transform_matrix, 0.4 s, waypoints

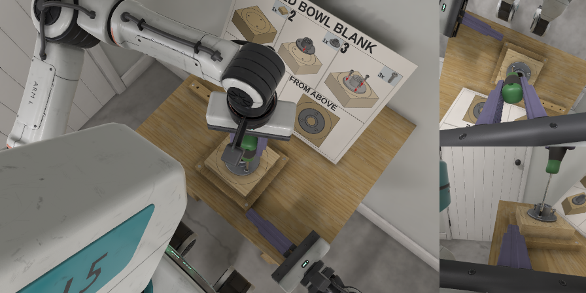R 306 -53 851, 9 98 -17, 100 -9 0, 0. L 380 25 1017, 1 0 -100, -50 86 -1, 31. Base. Camera 196 -101 1641, 23 25 -94, 65 -76 -5
right matrix: 0.014 0.996 0.088 0.306 0.174 -0.090 0.981 -0.053 0.985 0.001 -0.174 0.851; gripper: 0.000
left matrix: -0.864 -0.503 0.007 0.380 -0.503 0.864 -0.004 0.025 -0.004 -0.007 -1.000 1.017; gripper: 0.031
base: 0.000 0.000 0.000

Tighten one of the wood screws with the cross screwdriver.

right matrix: 0.015 0.996 0.088 0.307 0.174 -0.090 0.981 -0.053 0.985 0.001 -0.174 0.851
left matrix: -0.897 -0.441 -0.003 0.380 -0.441 0.897 0.003 0.025 0.001 0.004 -1.000 1.011; gripper: 0.000
